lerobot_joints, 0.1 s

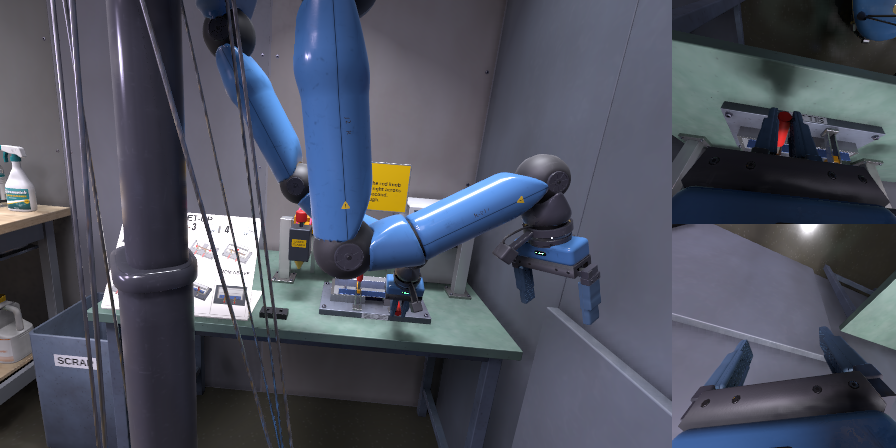R joints 29 0 119 0 -99 -23, 442 -413 280, 31 -17 -94, 12 98 -14, 94. L joints -43 24 47 -26 -75 104, 479 -25 67, 25 34 -91, -80 60 0, 19. Torso joints 844. Base. Camera -191 -634 528, 56 79 -25, 82 -56 8
{"right_j1.pos": 28.7, "right_j2.pos": 0.2, "right_j3.pos": 119.2, "right_j4.pos": 0.1, "right_j5.pos": -98.6, "right_j6.pos": -23.0, "right_grip.pos": 100, "left_j1.pos": -42.7, "left_j2.pos": 23.6, "left_j3.pos": 46.9, "left_j4.pos": -25.8, "left_j5.pos": -74.9, "left_j6.pos": 103.7, "left_grip.pos": 20, "t1.pos": 844.3, "forward.pos": 0.0, "left.pos": 0.0, "turn_left.pos": 0.0}

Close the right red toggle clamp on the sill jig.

{"right_j1.pos": 28.6, "right_j2.pos": 0.1, "right_j3.pos": 119.3, "right_j4.pos": 0.1, "right_j5.pos": -98.7, "right_j6.pos": -23.0, "right_grip.pos": 100, "left_j1.pos": -42.6, "left_j2.pos": 23.0, "left_j3.pos": 48.1, "left_j4.pos": -25.6, "left_j5.pos": -75.3, "left_j6.pos": 103.3, "left_grip.pos": 0, "t1.pos": 844.4, "forward.pos": 0.1, "left.pos": 0.1, "turn_left.pos": 0.0}
